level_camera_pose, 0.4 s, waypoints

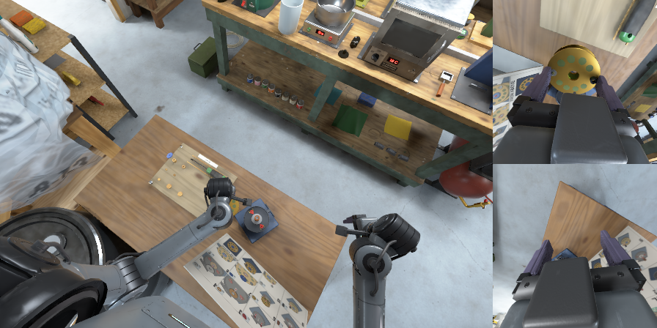R 330 713 39, 0 100 0, 5 0 -100, 94. L -80 844 176, 0 100 0, 44 0 90, 88. Base. Camera 965, 0 93 38, 100 0 0
R583678260500600500505500400094 L480711294500600500544500590088 B500500500

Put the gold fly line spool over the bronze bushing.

L497707288500600500483500598079
